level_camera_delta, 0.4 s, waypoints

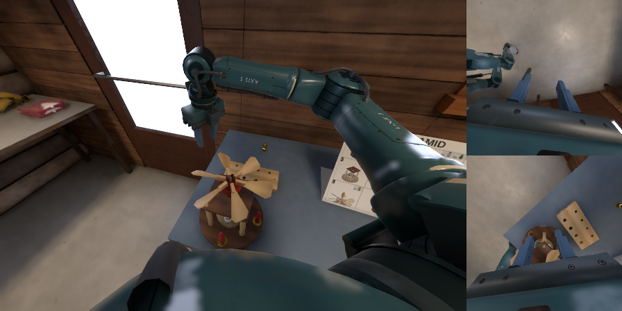R -83 298 391, -6 100 6, 69 -1 73, 42. L -543 264 36, 1 100 0, -73 0 68, 51. Base. Head -20 43. Camera 549, 0 69 73, 100 0 0

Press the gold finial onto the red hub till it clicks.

R603562609518519516500 L500500500 B500500500 E499500
